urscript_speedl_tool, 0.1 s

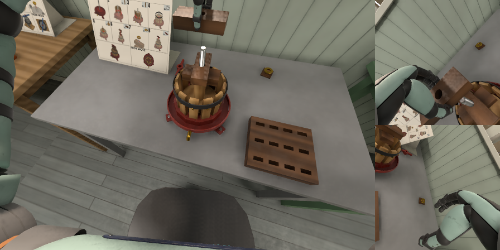R 408 134 221, 20 98 6, -31 0 95, 61, tips 12 3 104, 20 76 106, 5 76 106. L 26 147 334, 0 100 0, -29 0 -96, 39, tips 13 -13 104, 20 -65 105, 5 -64 105. Base. Camera 499, -2 88 47, 100 2 0

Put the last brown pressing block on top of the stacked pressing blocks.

speedl(in_tool([0.000, 0.000, 0.000, 0.00, 0.00, 0.00]), a=5) # right
rq_move(63) # right
set_thumb([0.000, 0.000, 0.000]) # right
set_index([0.000, 0.000, 0.000]) # right
set_middle([0.000, 0.000, 0.000]) # right
speedl(in_tool([0.038, 0.008, 0.098, 0.00, 0.00, 0.00]), a=5) # left
rq_move(179) # left
set_thumb([0.000, 0.000, 0.000]) # left
set_index([0.000, 0.000, 0.000]) # left
set_middle([0.000, 0.000, 0.000]) # left
set_base([0.000, 0.000, 0.00])
